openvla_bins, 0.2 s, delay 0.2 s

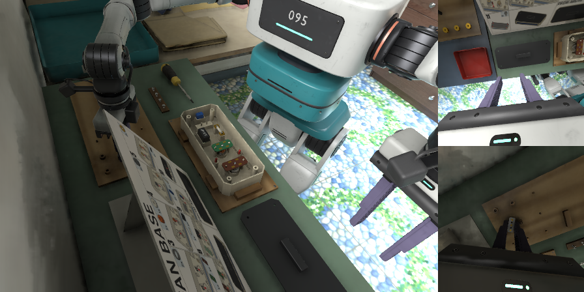R -230 18 715, -9 67 74, 8 -73 68, 18. L 237 135 439, -9 67 74, -47 -68 56, 50. Base. Camera 583, 9 -67 -74

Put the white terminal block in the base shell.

128 128 128 128 128 128 0 128 128 128 128 128 128 99 128 128 128
